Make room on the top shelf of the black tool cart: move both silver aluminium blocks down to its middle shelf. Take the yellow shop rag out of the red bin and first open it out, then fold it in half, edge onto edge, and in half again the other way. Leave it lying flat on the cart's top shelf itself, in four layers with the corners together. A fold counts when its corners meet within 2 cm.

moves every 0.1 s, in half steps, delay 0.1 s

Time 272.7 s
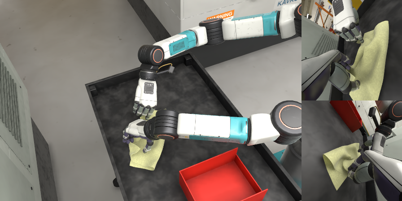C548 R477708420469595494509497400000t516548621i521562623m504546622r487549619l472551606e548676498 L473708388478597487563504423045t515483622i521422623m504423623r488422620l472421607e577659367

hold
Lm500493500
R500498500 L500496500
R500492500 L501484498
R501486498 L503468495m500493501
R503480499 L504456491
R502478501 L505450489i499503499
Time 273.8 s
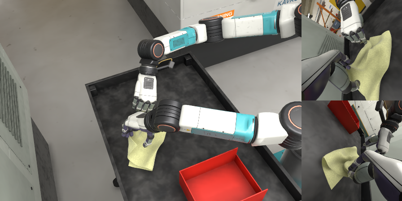C548 R478700420468594493510496401000t516548621i521562623m504546622r487549619l472551606e547673499 L475693384479597487566505425045t515482622i521420623m504423623r488422620l472422607e579652355

R513458506494492517500 L534472472517476497500t501498499i500503500m500499500r500505500
R514452507493490519500t501509496i500493499m500497499 L540480468521472497500t501492499i499508500m500499500r500504500l500502500
R515446510491490522500t501511494i500491498m501497498 L544482464524468496500t500499501i499505501m499500501r500502500l501500500
R516446512490490524500t501513494i500489498m501496498 L550484462525464494500t500497500i499505500m499500501r500503500l500501500
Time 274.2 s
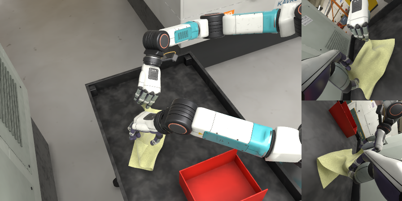C548 R480690421456589485517492402000t517549620i521564623m504546623r487549619l472551606e550672506 L483688379482598497579512440036t515475621i522419623m505429622r487426620l472426608e587652337

R518444513490488524500t501513493i499487497m501496498 L552482458525462494500t501491497i499510499m500501500l500502500e551492423
R518442513491488527500t501515492i499484496m500496498 L550482458528462493500t502482494i499517498m500502499l500502500e552490430
R516440512491490527500 L550482458528462493500t500497500i499502500m499498501r501501499l500499500
R519440507492490525500t500509495i500487497m500498499e513488529 L550482471529464496500t499511503i500503500m499495501
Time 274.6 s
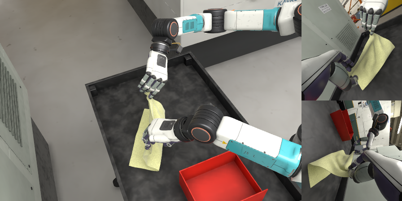C548 R483677423441577475527489404000t518553619i521565623m505543621r487549619l472551606e553672513 L494684371485598512593518467018t517463618i521429622m504432621r487428620l472428608e599651321

R521440503493492523500t499503498i500490498m500501500e509484522 L547480476529466496500
R521440502494492522500t499501499i500491498e510488520 L546478483530468497500i500504500m500497501
R523440498494492522500 L546476489531468500500
R525438494497494521500 L543474494531468500500t500501500
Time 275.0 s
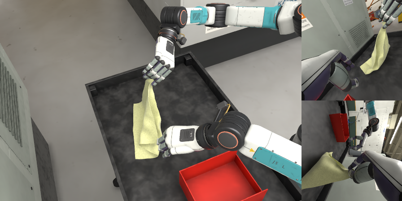C548 R487664423430564467535490407000t517551619i522565623m504544621r487549619l472551606e555669517 L504679367481594529598521497034t515477622i521428623m504428623r488428619l472426608e610651311

R527436491499498520500t499503499m500501501 L541472502533470501500
R526436488499498520500 L540472509533470501500
R527436486500500518500 L539470517534472503500
R530436484501502516500 L535468524535472506500
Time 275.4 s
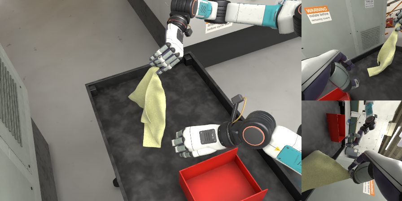C548 R492649421422552465538495408000t517551619i522564623m504544621r487549619l472551606e554665517 L513673369471584546595519525034t515477622i521428623m504428623r488428619l472426608e618654306

R532436480501502516500 L534468526535472506500
R532438480501502516500 L534466530534474508500
R532438480504504515500 L533468532536474509500
R531438482504504515500 L533468532537474507500e502516501
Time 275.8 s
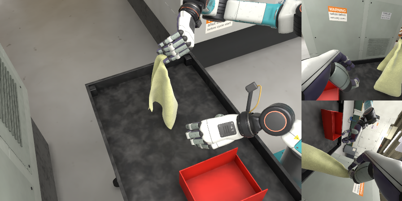C548 R499635417416542467537501407000t517551619i522564623m505544621r487549619l472551606e551659514 L520665375455568558586515548034t515477622i521428623m504428623r488428619l472426608e621659304

R528442480502502514500 L531470528532478507500
R526450484503502512500 L527474527526480506500
R520458487502502510500 L520478523522482504500
R516466490500502509500 L517482520521486503500
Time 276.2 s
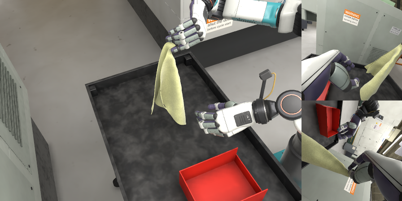C548 R505623413411534470534506406000t517551619i522564623m505544621r487549619l472551606e548654509 L526658381442551563576506565034t515477622i521428623m504428623r488428619l472426608e620662305

R512474493501502507500 L514486513514490503500
R510482494 L509492509508494502500
R506492496 L505496504
R502496501 L502498501502498501500
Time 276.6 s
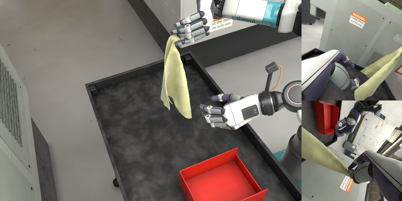C548 R507618411409531471533508406000t517551619i522564623m505544621r487549619l472551606e547651507 L528656384437544564571501570034t515477622i521428623m504428623r488428619l472426608e618663306

hold
hold
hold
hold
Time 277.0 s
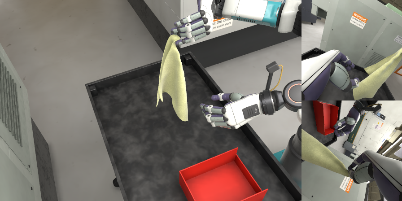C548 R507617412409531471533508406000t517551619i522564623m505544621r487549619l472551606e547651507 L528656384436543563571501571034t515477622i521428623m504428623r488428619l472426608e618663307

hold
hold
hold
hold
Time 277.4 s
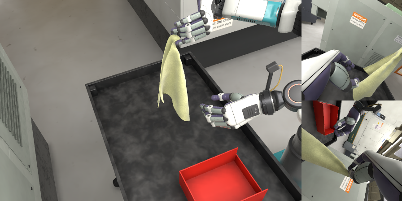C548 R507617412409531471533508406000t517551619i522564623m505544621r487549619l472551606e547651507 L528656384436543563571501571034t515477622i521428623m504428623r488428619l472426608e618663307

hold
hold
hold
hold
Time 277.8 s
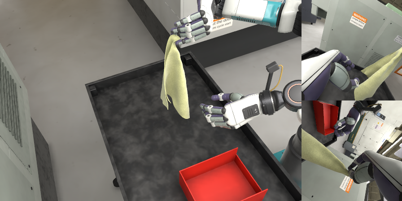C548 R507618412409531471533508406000t517551619i522564623m505544621r487549619l472551606e547651507 L528656384436543563571501571034t515477622i521428623m504428623r488428619l472426608e618663307

hold
hold
hold
hold
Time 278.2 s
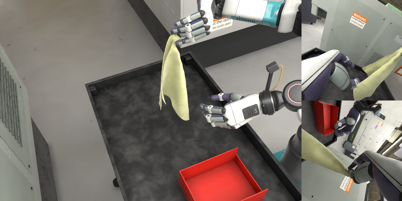C548 R507618412409531471533508406000t517551619i522564623m505544621r487549619l472551606e547651507 L528656384436543563571501571034t515477622i521428623m504428623r488428619l472426608e618663307

hold
hold
hold
hold
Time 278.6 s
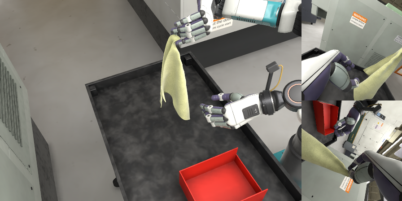C548 R507618412409531471533508406000t517551619i522564623m505544621r487549619l472551606e547651507 L528656384436543563571501571034t515477622i521428623m504428623r488428619l472426608e618663307

hold
hold
hold
hold
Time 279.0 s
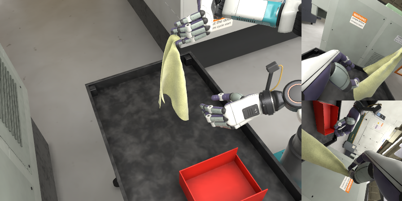C548 R507618412409531471533508406000t517551619i522564623m505544621r487549619l472551606e547651507 L528656384436543563571501571034t515477622i521428623m504428623r488428619l472426608e618663307

hold
hold
hold
hold
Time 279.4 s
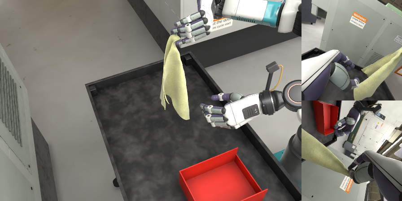C548 R507618412409531471533508406000t517551619i522564623m505544621r487549619l472551606e547651507 L528656384436543563571501571034t515477622i521428623m504428623r488428619l472426608e618663307

hold
hold
hold
hold
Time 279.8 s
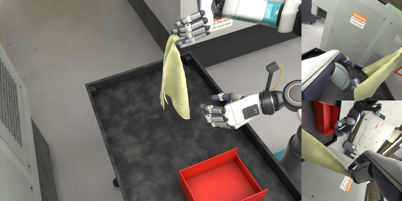C548 R507618412409531471533508406000t517551619i522564623m505544621r487549619l472551606e547651507 L528656384436543563571501571034t515477622i521428623m504428623r488428619l472426608e618663307

hold
hold
hold
hold
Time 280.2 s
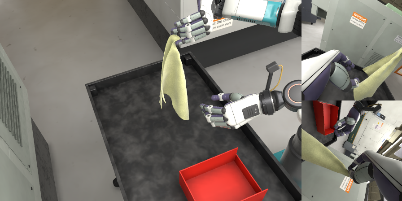C548 R507618412409531471533508406000t517551619i522564623m505544621r487549619l472551606e547651507 L528656384436543563571501571034t515477622i521428623m504428623r488428619l472426608e618663307

hold
hold
hold
hold
L486502502502508501500t500498500i500502500m500502500r500502500l500502500
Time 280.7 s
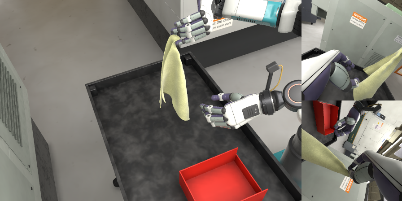C548 R507618412409531471533508406000t517551619i522564623m505544621r487549619l472551606e547651507 L528656384436543563571501571034t515477622i521428623m504428623r488428619l472426608e618663307

L471506504504518502500t500496500
L459508502504524502500t501490498i500505499m500503499
L453510501505528503500t500499500i500501500m500501500e500500500
L445512504507532504500e494496504
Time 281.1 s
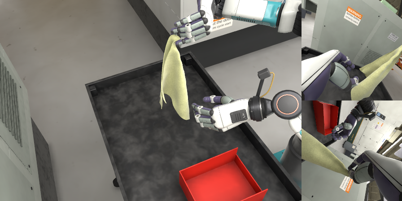C548 R507618412409531471533508406000t517551619i522564623m505544621r487549619l472551606e547651507 L520657385447540575582500558025t516470621i521431622m504430623r488430619l472428608e618664307

L440512504507534504500t499505501
L442510505507534504500
L446510505507532504500
L452506503507526504500
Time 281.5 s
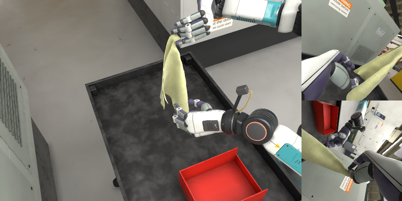C548 R507618412409531471533508406000t517551619i522564623m505544621r487549619l472551606e547651507 L508660387468535588594499535030t515475622i521430623m504430623r488430619l472428608e614661309

L459504502505520503500
L470504501504514502500
L479502501503510504500e481510515
L490500502501506503500e489504508
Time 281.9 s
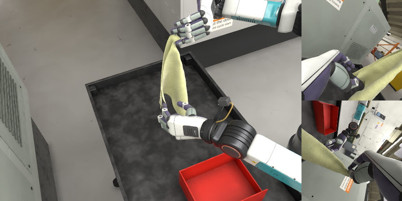C548 R507618412409531471533508406000t517551619i522564623m505544621r487549619l472551606e547651507 L501661387478531592597500523030t515475622i521430623m504430623r488430619l472428608e608662313

L497500501e496500503
hold
hold
hold
hold
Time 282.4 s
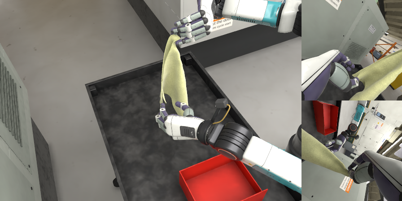C548 R507617412409531471533508406000t517551619i522564623m505544621r487549619l472551606e547651507 L500661387479531593597500522030t515475622i521430623m504430623r488430619l472428608e607662314

hold
hold
L506506510t500499500m500501500l500501500
L512512521t500498500r500502500l500502500
L514514527t501491498i500504499m500503499
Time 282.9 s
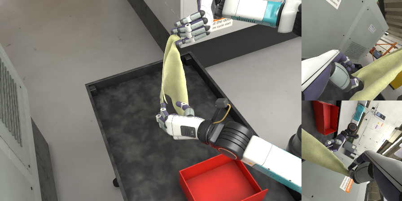C548 R507618412409531471533508406000t517551619i522564623m505544621r487549619l472551606e547651507 L502663389479531593597500522029t515474622i521430623m504431623r488430619l472429608e608662314

L511514528t500499500i500501500m500501500
L506514523t500494498i500503499m500502499
L499510520t499503501i500498500m500500501
L493504514t500501500m500500501
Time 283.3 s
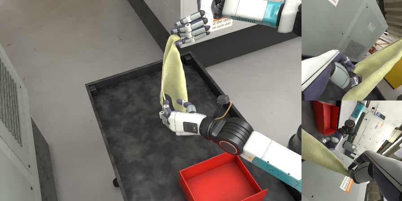C548 R507618412409531471533508406000t517551619i522564623m505544621r487549619l472551606e547651507 L503666395479531593597500522022t515469621i521433622m504433622r488432619l472430608e607662314

L488500510t501495499i500501500m500501500
L486500506t501488496i500506499m500503498
L484500506t500503501i500501501m500499500
L484500506
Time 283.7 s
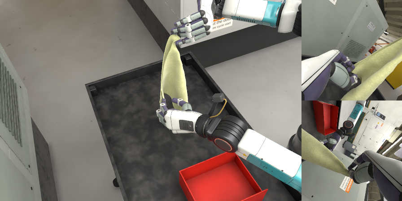C548 R507618412409531471533508406000t517551619i522564623m505544621r487549619l472551606e547651507 L499666396479531593597500522015t516464619i521435622m504434622r488432619l472430608e604663317

L486498506i500497501m500498501
hold
hold
L501500498
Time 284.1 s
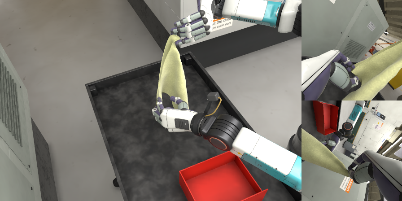C548 R507617412409531471533508406000t517551619i522564623m505544621r487549619l472551606e547651507 L498666397479531593597500522026t515473622i521432623m504432623r488432619l472430608e602663318

hold
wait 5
L499498506
L497498510
L497498514502498501500
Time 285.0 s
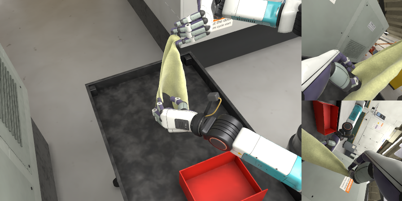C548 R507618412409531471533508406000t517551619i522564623m505544621r487549619l472551606e547651507 L497666398479531593597500522026t515473622i521432623m504432623r488432619l472430608e602663319

L497498514e494490504
L498498513
L497498510
L499498506
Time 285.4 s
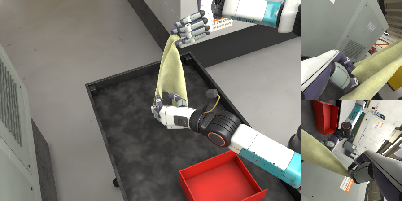C548 R507618412409531471533508406000t517551619i522564623m505544621r487549619l472551606e547652507 L497666401478530593597500523026t515473622i521432623m504432623r488432619l472430608e600661320

hold
hold
hold
hold
L502498501500502500500t500498500i500503500m500502500r500501500l500503500
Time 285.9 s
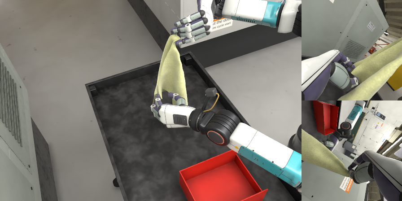C548 R507617412409531471533508406000t517551619i522564623m505544621r487549619l472551606e547652507 L496666401478530593597500523026t515473622i521432623m504432623r488432619l472430608e600661320

L502498501500504500500t500497500m500501500r500504500l500505500
L503500499500508500500t501490498i500507499m500503499r500507500l500507500
L504500500500510500500t500498500i500502500m500502500r500501500l500501500
L504498500500512500500r500499500
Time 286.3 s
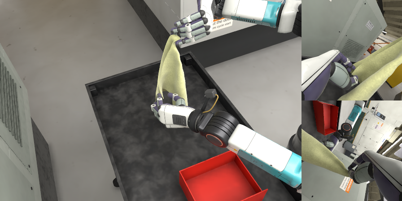C548 R507618412409531471533508406000t517551619i522564623m505544621r487549619l472551606e547652507 L497666401483530594598500518016t516466621i521437623m504435623r488437619l472436608e600664321

L505498503498514499500i500498500r500498500
L505500503498514499500
L504498502500512500500
L504498502502512501500
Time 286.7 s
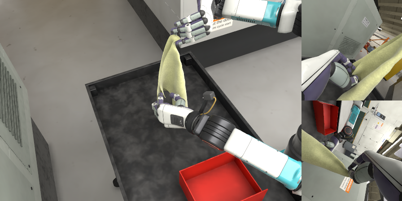C548 R507618412409531471533508406000t517551619i522564623m505544621r487549619l472551606e547652507 L498666401492531595600500508019t515469622i521436623m504435623r488435619l472433608e599668323

L505498504500510500500
L503500504500506500500
L502496501500504500500
hold
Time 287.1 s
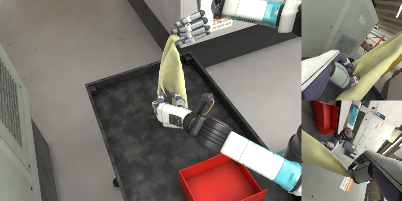C548 R507618412409531471533508406000t517551619i522564623m505544621r487549619l472551606e547652507 L499665402498531595600500502019t515469622i521436623m504435623r488435619l472433608e598670325

hold
hold
hold
hold
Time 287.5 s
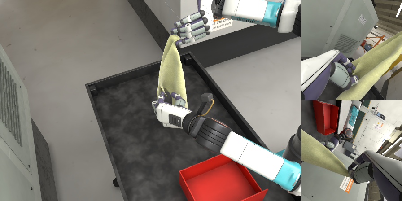C548 R507618412409531471533508406000t517551619i522564623m505544621r487549619l472551606e547652507 L499665402498531595600500502019t515469622i521436623m504435623r488435619l472433608e598670325

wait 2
L500494504500498500500
L500488509500494500500e501480494
L498482513500490500500e499470493
L498480513500488500500e500466491
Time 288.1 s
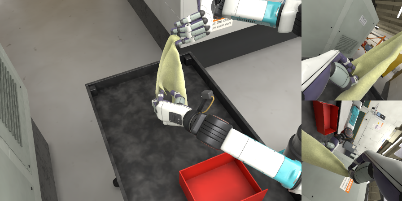C548 R507617412409531471533508406000t517551619i522564623m505544621r487549619l472551606e547651507 L498663404494531595600500506019t515469622i521436623m504435623r488435619l472433608e598666324

L498482513500488500500e500462491
L498484513500488500500
L500494513499492502500
L501506512499496502500
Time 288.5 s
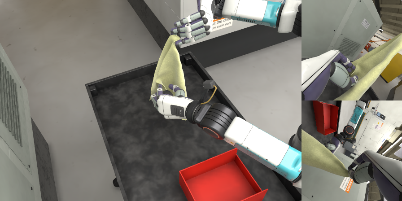C548 R507617412409531471533508406000t517551619i522564623m505544621r487549619l472551606e547651507 L497660406486531594599500515019t515469622i521436623m504435623r488435619l472433608e598659323

L498516508
L499520506
L499520506
L500518504
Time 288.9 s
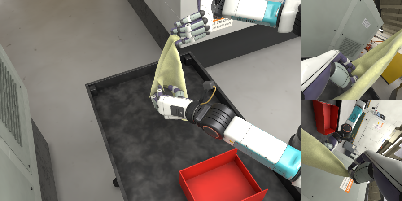C548 R507618412409531471533508406000t517551619i522564623m505544621r487549619l472551606e547652507 L497665408485531594599500515019t515469622i521436623m504435623r488435619l472433608e597661323

L501510503
hold
hold
hold
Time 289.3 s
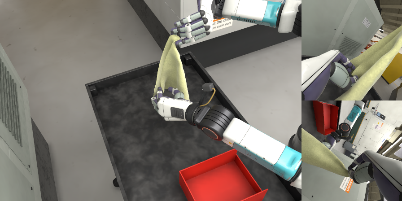C548 R507617412409531471533508406000t517551619i522564623m505544621r487549619l472551606e547651507 L497666408485531594599500515019t515469622i521436623m504435623r488435619l472433608e597661323

hold
hold
hold
hold
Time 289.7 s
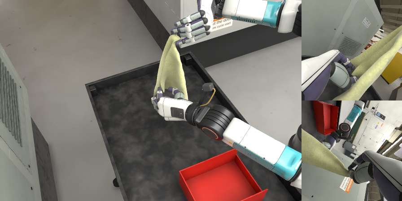C548 R507618412409531471533508406000t517551619i522564623m505544621r487549619l472551606e547651507 L497666408485531594599500515019t515469622i521436623m504435623r488435619l472433608e597661323

hold
hold
hold
hold
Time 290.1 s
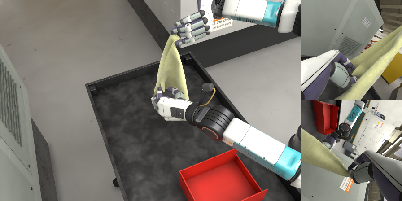C548 R507618412409531471533508406000t517551619i522564623m505544621r487549619l472551606e547651507 L497666408485531594599500515019t515469622i521436623m504435623r488435619l472433608e597661323

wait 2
L503498488
L507496477
L510494467501498498500
L511492463
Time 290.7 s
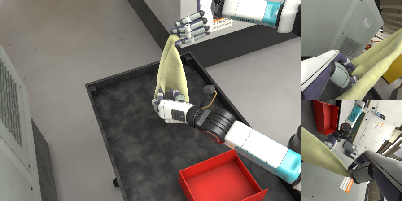C548 R507618411410531471533508406000t517551619i522564623m505544621r487549619l472551606e547652507 L498666404485531594599500516019t515469622i521436623m504435623r488435619l472433608e600662321

L511492463
L508494466
L508492466
L506492465500502500500t500501500i500499500m500499500r500499500l500498500
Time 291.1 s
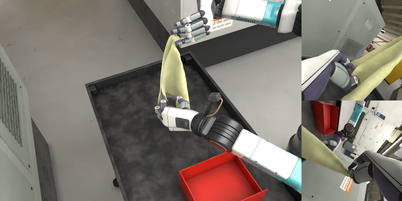C548 R507618412409531471533508406000t517551619i522564623m505544621r487549619l472551606e547652507 L500664396485531594599499516019t515469622i521436623m504435623r488435619l472433608e604664317

L495494469500508500500t500505500i500495500m500496500r500496500l500495500
L485494475500514500500t500506500i500493500m500494500r500494500l500494500
R501500498 L478494481500516500500t500505500i500495500l501496500
L473492482500518500500t500503500l501497500
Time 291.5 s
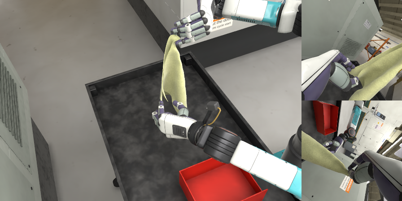C548 R507618412409531471533508406000t517551619i522564623m505544621r487549619l472551606e547652507 L498663390493531595600499507030t515475622i521430624m504430623r488429619l472428608e601668321

L474494485500518500500
L478496489502516501500
L486496493502510501500
R502498501 L491496496500506500500
